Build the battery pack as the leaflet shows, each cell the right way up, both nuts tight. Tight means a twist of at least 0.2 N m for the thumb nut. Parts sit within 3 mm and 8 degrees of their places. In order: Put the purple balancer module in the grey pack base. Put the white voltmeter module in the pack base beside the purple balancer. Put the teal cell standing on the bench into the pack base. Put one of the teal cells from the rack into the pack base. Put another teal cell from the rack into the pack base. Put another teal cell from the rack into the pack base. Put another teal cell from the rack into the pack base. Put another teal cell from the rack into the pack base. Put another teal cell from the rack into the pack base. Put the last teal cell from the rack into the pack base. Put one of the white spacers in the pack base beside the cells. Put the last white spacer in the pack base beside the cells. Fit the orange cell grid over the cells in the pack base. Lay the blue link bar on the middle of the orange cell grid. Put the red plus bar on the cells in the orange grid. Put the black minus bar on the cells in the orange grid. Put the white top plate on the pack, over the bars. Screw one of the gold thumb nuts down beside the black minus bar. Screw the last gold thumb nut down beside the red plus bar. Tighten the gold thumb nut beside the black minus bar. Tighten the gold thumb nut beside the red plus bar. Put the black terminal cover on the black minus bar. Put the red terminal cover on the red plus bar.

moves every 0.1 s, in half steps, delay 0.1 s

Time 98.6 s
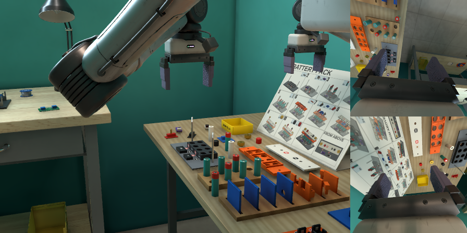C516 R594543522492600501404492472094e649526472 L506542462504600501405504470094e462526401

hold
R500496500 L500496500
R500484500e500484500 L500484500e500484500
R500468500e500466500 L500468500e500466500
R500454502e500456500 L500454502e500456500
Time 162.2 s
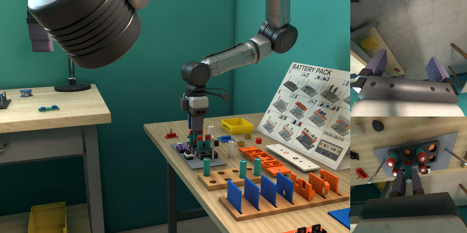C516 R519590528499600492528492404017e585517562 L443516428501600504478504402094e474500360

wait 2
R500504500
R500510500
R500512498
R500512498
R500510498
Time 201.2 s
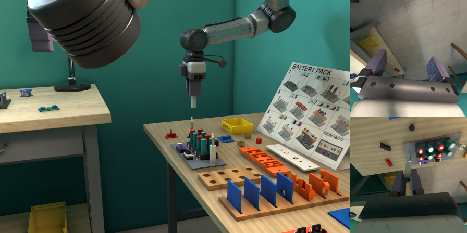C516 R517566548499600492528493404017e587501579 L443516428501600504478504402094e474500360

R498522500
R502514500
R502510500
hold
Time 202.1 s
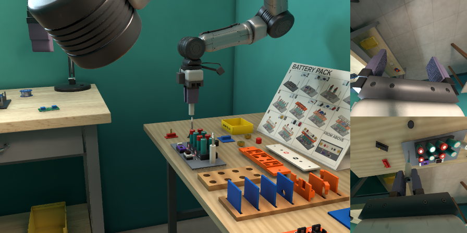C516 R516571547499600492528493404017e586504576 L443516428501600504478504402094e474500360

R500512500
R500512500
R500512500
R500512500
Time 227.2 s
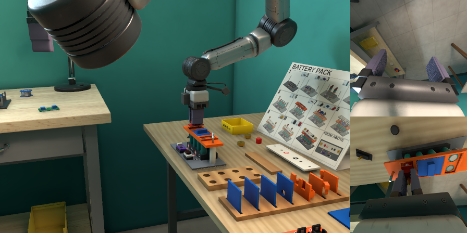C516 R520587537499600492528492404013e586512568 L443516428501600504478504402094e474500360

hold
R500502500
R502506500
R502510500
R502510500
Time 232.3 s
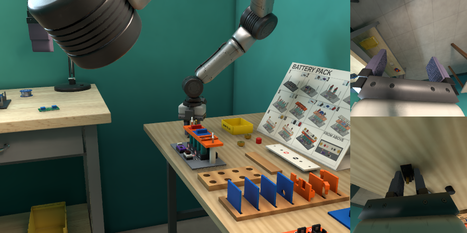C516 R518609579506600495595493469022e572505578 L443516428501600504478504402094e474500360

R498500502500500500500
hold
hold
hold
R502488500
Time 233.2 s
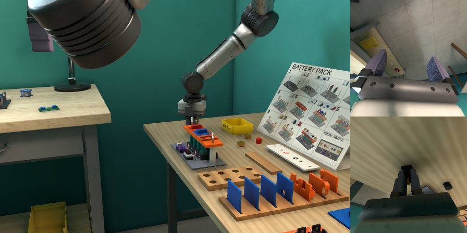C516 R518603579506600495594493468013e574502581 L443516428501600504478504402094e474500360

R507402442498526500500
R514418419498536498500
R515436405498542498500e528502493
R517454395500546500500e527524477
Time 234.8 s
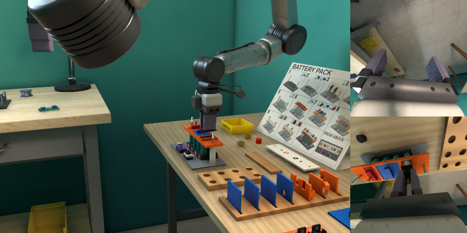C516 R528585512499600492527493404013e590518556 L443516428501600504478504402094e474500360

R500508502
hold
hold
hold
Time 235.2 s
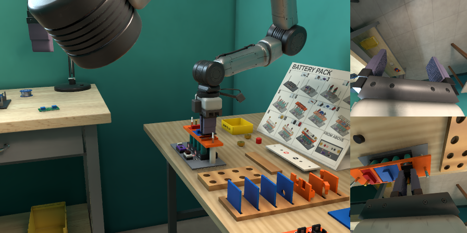C516 R527587513499600492527493404013e590519555 L443516428501600504478504402094e474500360

R502502500
R502506502
R502510502
R500512500
R500512498
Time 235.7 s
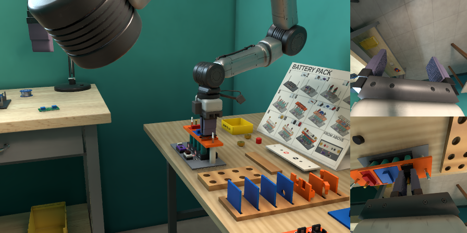C516 R528589513499600492527493404013e590519555 L443516428501600504478504402094e474500360

R500512500
hold
hold
hold
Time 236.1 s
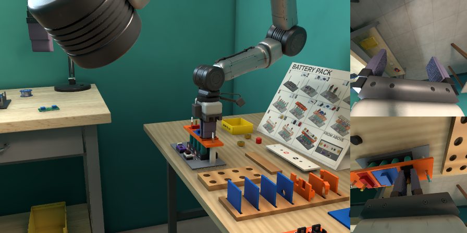C516 R528590513499600492527493404013e590519555 L443516428501600504478504402094e474500360

R500500500500500500515
R500500500500500500507
hold
hold
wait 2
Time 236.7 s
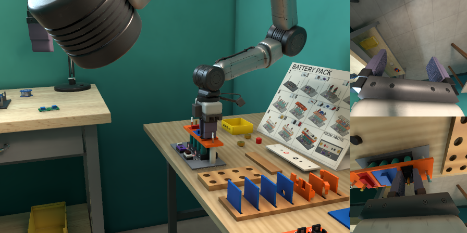C516 R528590513499600492527493404022e590519555 L443516428501600504478504402094e474500360

hold
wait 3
R500488498
R502472498
R504456501
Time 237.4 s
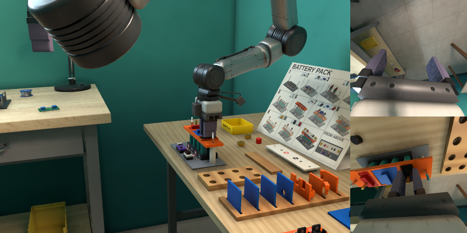C516 R528589513499600492527493404020e590519555 L443516428501600504478504402094e474500360

R509448504500494500540
R528456503500480500540
R549474501500466500540
R571494500500452498540
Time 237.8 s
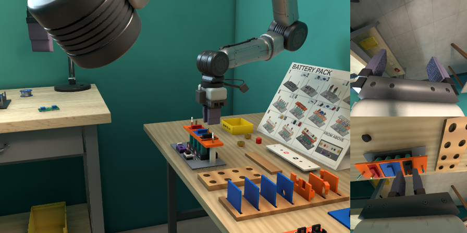C516 R532579514499600492537493407020e592515560 L443516428501600504478504402094e474500360

R584510500500444500540
R587518501500440500540
R591522502500438500533
R591524504500438500500
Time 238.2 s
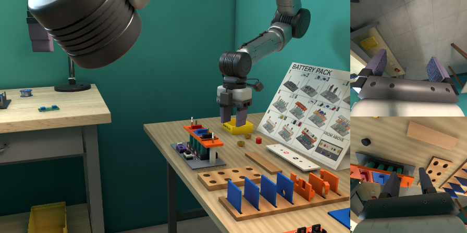C516 R550581516503600493571493430051e598506569 L443516428501600504478504402094e474500360

R591526504500438500500
R589526501500438498500
R589524501498438498500
R587526501498440500500
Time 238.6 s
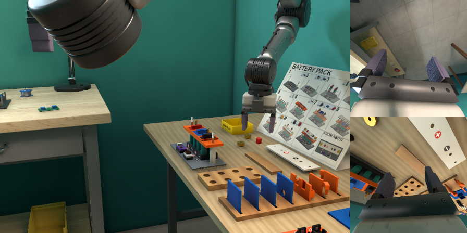C516 R569587519506600495595493469071e601498574 L443516428501600504478504402094e474500360

R586528501500440500500
R582532498500442500500
R574536496500448500500
R557540499500462500500
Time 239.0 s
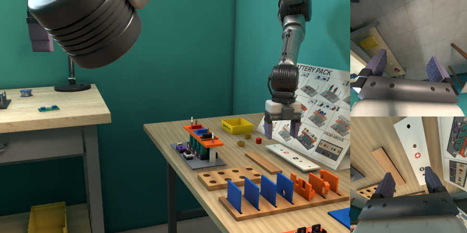C516 R585593521508600497599493513071e603495576 L443516428501600504478504402094e474500360

R536540501500478500500
R514532501500490500500
R502522498
R498514500
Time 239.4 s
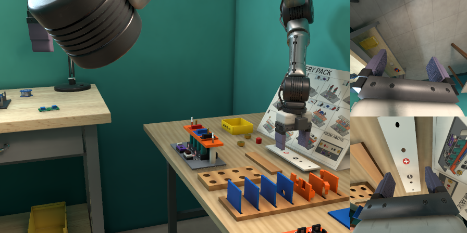C516 R591601521508600499596493528071e604497573 L443516428501600504478504402094e474500360

R500508500
R500504500
hold
hold
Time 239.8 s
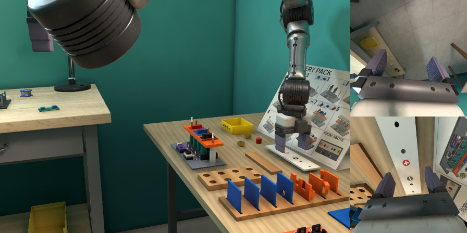C516 R591603521508600499596493527071e604499572 L443516428501600504478504402094e474500360

hold
R498512498
R499522494
R499526494
R500524500500500500474
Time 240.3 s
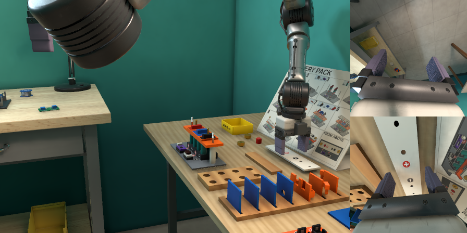C516 R591604521508600499596493527071e604500571 L443516428501600504478504402094e474500360

R502518502
R502510502
R502504500
hold
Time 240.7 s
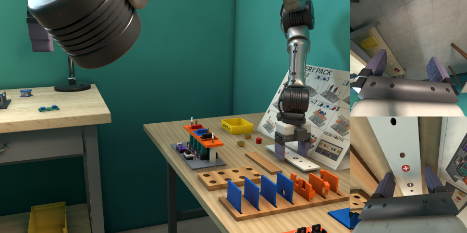C516 R591609520508600499596493527070e603502569 L443516428501600504478504402094e474500360

R500500500
hold
hold
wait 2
R500488500
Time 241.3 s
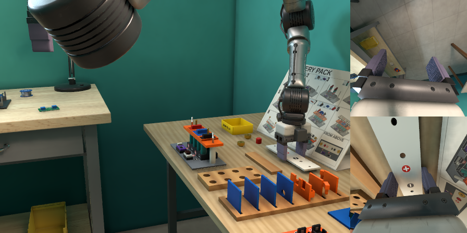C516 R591609521508600499596493527056e603502569 L443516428501600504478504402094e474500360

R496472501
R478454506
R453442509
R424440514
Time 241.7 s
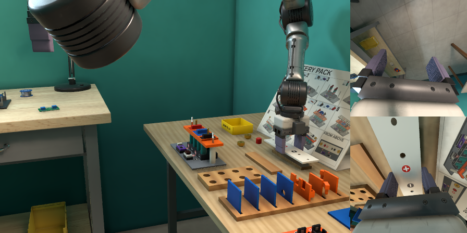C516 R588602521508600499596493527056e603500572 L443516428501600504478504402094e474500360

R403444518
R388450519
R384456520
R382458522
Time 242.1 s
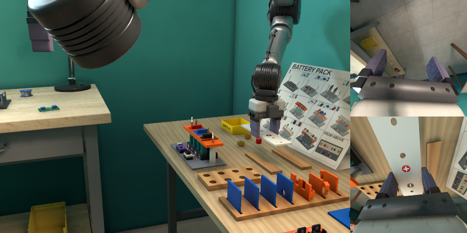C516 R567590525508600499596493527056e595496579 L443516428501600504478504402094e474500360

R382458520
R384458520
R384460520
R388466521500498500500
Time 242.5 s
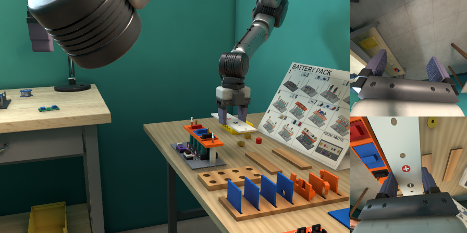C516 R545582529508600499596493527056e583497583 L443516428501600504478504402094e474500360

R397478518
R422500513
R451516509
R479522502
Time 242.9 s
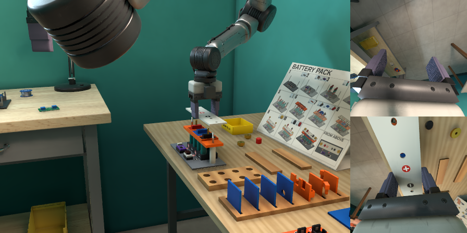C516 R524578533508600498596493528056e572499583 L443515428501600504478504402094e474500360

R496520501
R500514500
R502508500
hold
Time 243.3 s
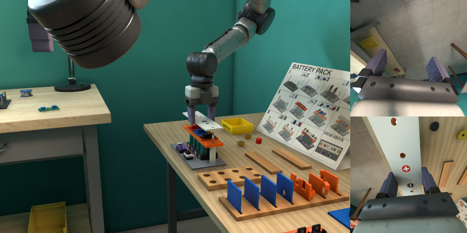C516 R521582533508600499596493528056e571502581 L443516428501600504478504402094e474500360

R500500500
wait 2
R500502500
R500508500
R500512500
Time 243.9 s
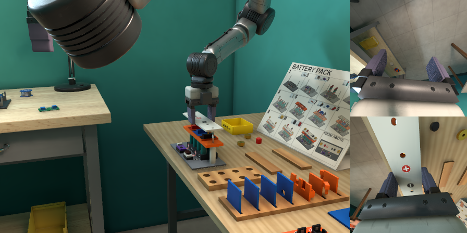C516 R521583533508600499596493528056e571502581 L443516428501600504478504402094e474500360

R500512500
R500510500
R500510500
R500512500
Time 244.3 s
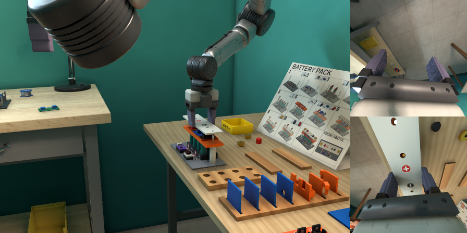C516 R521585533508600499596493528056e570503580 L443516428501600504478504402094e474500360

R500512500
R500512500
R500512500
R500512500
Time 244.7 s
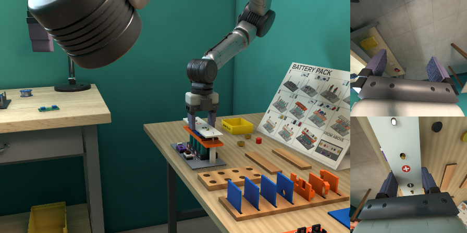C516 R521588533508600499596493528056e570504579 L443516428501600504478504402094e474500360

R500508500
R500504500
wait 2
R500502500500500500514
R500500500500500500507
hold
